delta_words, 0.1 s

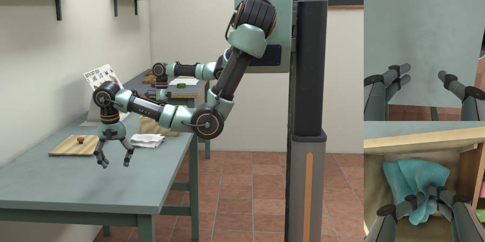R -106 507 2087, -2 99 -12, 14 12 98, 1, tips 0 -8 142, 12 10 145, -12 10 145. L -226 478 1394, 3 98 17, 99 -1 -12, 50, tips 0 34 146, 12 -33 147, -12 -33 147. Base. Camera 563, -1 24 97, 100 2 0

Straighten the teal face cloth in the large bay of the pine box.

R right 1 down 7 away 1 tipaway 0 close 1t500514493i500488495m500487494 L right 0 close 1t500501500i500500500m500500500 B500500500
